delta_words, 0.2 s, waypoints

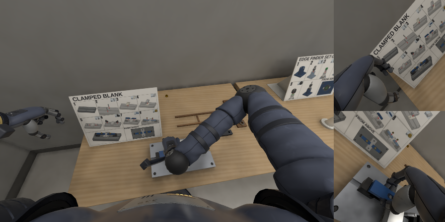R 7 586 187, 5 100 -3, -18 4 98, 24, tips 16 24 125, 23 63 125, 7 63 126, -10 43 56, -22 42 51. L -434 409 220, 0 100 0, -16 0 -99, 49, tips 15 -15 124, 24 -78 125, 6 -79 125, -10 -40 66, -21 -39 60. Base. Camera 681, 0 80 59, 100 0 0

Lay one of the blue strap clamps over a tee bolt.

R down 5 near 1 tipaway 0 close 15t503527491i497483493m500491496r500500500l500500500 L right 0 tipaway 0 open 1t500500500i500500500m500500500r500500499l500500500
